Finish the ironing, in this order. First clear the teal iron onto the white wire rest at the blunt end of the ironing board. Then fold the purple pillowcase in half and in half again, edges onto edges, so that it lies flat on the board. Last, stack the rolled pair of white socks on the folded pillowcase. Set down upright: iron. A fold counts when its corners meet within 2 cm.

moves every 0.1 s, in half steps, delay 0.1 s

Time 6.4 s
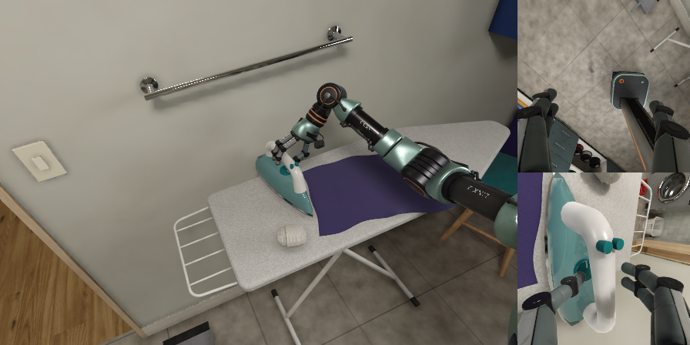C542 R503656433439577480432436464049t500466646i512532647m488532647e588637387 L493637209500600500539500592126t500575645i512426647m488426647e532563142

Rt500505500i500495500m500495500
Rt500505500i500495500m500495500
Rt500506500i500495500m500495500
Rt500506500i500495500m500495500
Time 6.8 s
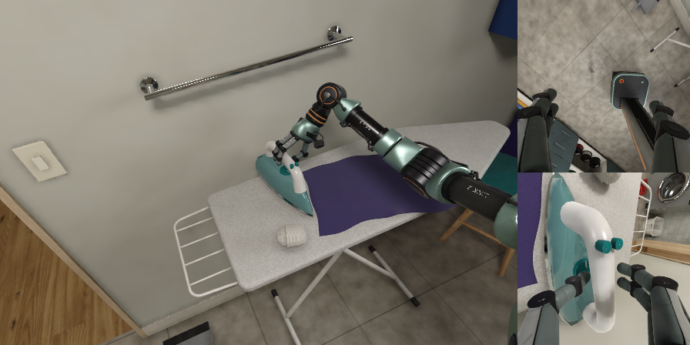C542 R503656433439577480432436464036t500473646i512526647m488526647e588637387 L493637209500600500539500592126t500575645i512426647m488426647e532563142

Rt500506500i500495500m500495500
Rt500506500i500495500m500495500
Rt500501500i500495500m500495500
Ri500495500m500495500
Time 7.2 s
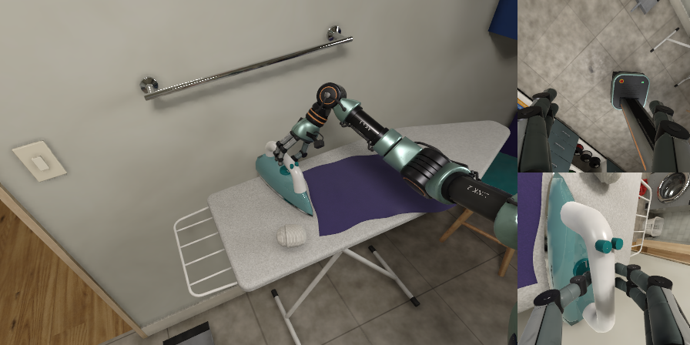C542 R503656433439577480432436464024t500479646i512520647m488520647e588637387 L493637209500600500539500592126t500575645i512426647m488426647e532563142

Ri500495500m500499500
Rt500503499i500499500m500499500
R503498499t500515495i500492497m500491497
Rt500527488i500483492m500481492
Rt500533482i500476488m500475488
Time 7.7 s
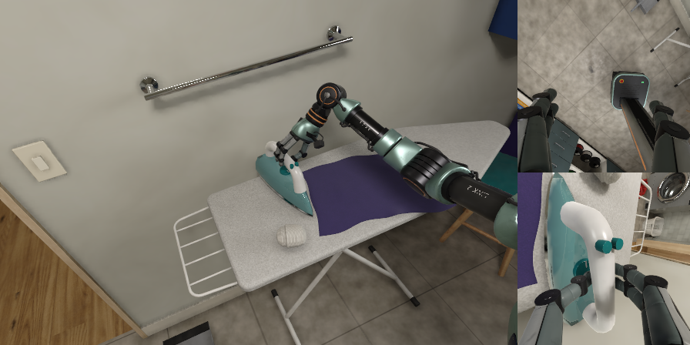C542 R503656433439577480432436464019t500481645i512516647m488517647e588637387 L493637209500600500539500592126t500575645i512426647m488426647e532563142

hold
Rt500528485m500478490
R504478495t500519491i500488496m500487495
R504466495t500517491i500489496
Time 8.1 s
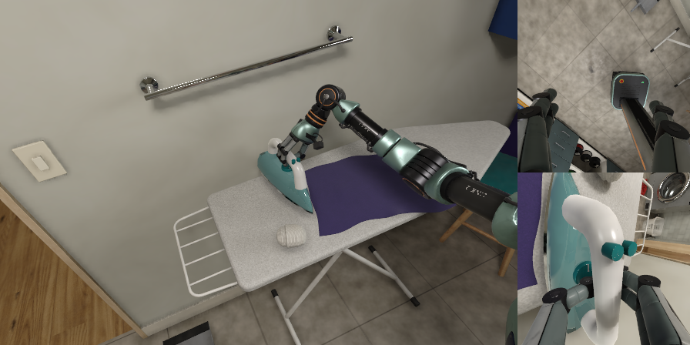C542 R503658433439577480432436464000t500496639i512503640m488503641e588637387 L493636210500600499539500592126t500575645i512426647m488426647e532563142

R502450494501500503500t500519489i500488495m500488494
R487446484t500520488i500487494m500486493
R469446470500502500500
R445462450501504498500t500520488i500487493
